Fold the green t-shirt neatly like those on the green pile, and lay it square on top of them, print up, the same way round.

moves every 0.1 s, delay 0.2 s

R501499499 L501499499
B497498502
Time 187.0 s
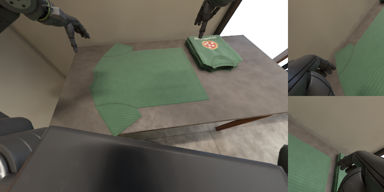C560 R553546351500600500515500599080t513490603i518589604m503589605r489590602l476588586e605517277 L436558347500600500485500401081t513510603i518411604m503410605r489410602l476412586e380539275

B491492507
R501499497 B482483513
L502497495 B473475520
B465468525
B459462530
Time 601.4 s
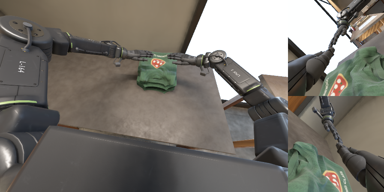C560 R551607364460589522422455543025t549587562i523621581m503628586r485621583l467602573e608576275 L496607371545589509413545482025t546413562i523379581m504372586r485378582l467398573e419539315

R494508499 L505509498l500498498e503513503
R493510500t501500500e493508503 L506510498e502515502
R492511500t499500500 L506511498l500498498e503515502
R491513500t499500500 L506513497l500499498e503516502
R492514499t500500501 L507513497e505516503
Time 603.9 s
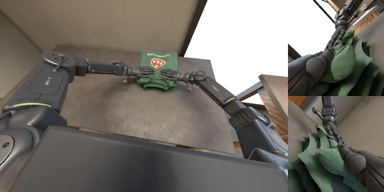C560 R544637359460589522422455543025t546587563i523621581m503629586r485622582l467603572e600591273 L501637365545589509413545482025t546413562i523379581m504372586r485378582l467396571e422564315

Rt501500500 Ll500499499
hold
Ll499499498
hold
Lt501500500
Ll500499499
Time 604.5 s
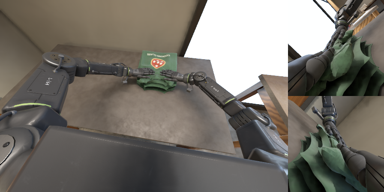C560 R544637359460589522422455543025t547587562i523621581m503629586r485622582l467603572e600591272 L501637365545589509413545482025t546413562i523379581m504372586r485378582l467396571e422564315

R500500499 L500500499l500499499
R500501499 L500501499
R500503498 L500503498l500499499
R500504498 L500503498t499500500
R500504498 L500504498
R500504498t499500500 L500504498
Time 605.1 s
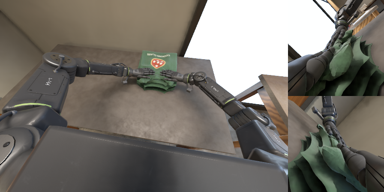C560 R544638359460589522422455543025t547587562i523621581m503629586r485622582l467603572e600591272 L501638365545589509413545482025t547413562i523379581m504372586r485378582l466396571e422565315

R500504498 L500504498i500501501
R500504499i499499501 L500504498
R500503499t501500500
R500502499
L500502499m500500499
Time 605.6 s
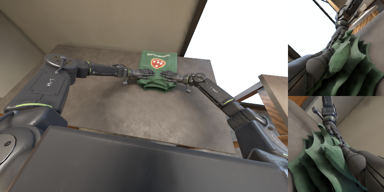C560 R544640359460589522422454543025t545588562i523621580m503629586r485622582l467603571e600592272 L501639365545589509413546482025t546413562i523379581m504371586r485378582l466396570e423566315

hold
Rt501499501i500498502 Lt499500501i499501501
Rr500499501 Lt498500501
Lm500500501
Rm501499500l500499500 Lt498500501
Lt498500501i500501502
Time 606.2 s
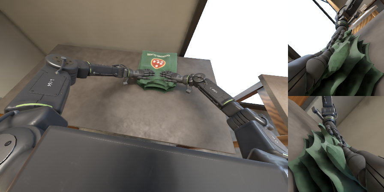C560 R544640359460589522422454542025t547587562i522621581m503629585r485622582l467604571e599592273 L501640365545589509413546482025t546412562i522379581m504371585r485378582l466396570e423566315

Lt497500501
Ri501498502l500499501 Lt498500501i501502502
Rm500500501l500499502 Lt498500501
Ri500498503
Rl500500501 Lt498500500
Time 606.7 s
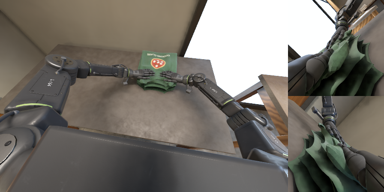C560 R544640359460589522422454542025t547587563i522621581m504628585r485622582l467603571e599592273 L501640365545589509413546482024t543412563i522380582m504371586r485378582l466396570e423566315

Li501501501
Rt499500500 Lt498499500
hold
R500502499r501499500l500499500
R500503499t501500500i500498502m499500500l500500499 L500503500t500500501
